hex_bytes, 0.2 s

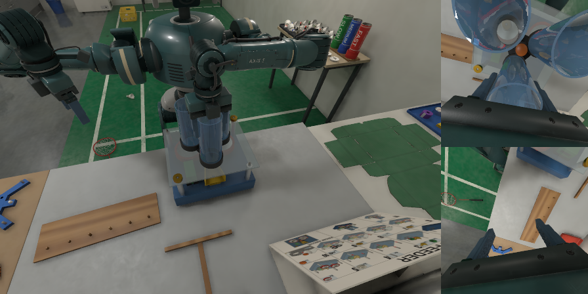R -399 357 434, 0 100 0, 76 0 -65, 86. L -27 404 416, 0 100 0, 94 0 35, 71. Base. Camera 693, 1 76 65, 100 -1 0

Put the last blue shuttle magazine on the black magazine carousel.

8008008008008008003777FF80081F80080080068D800800800
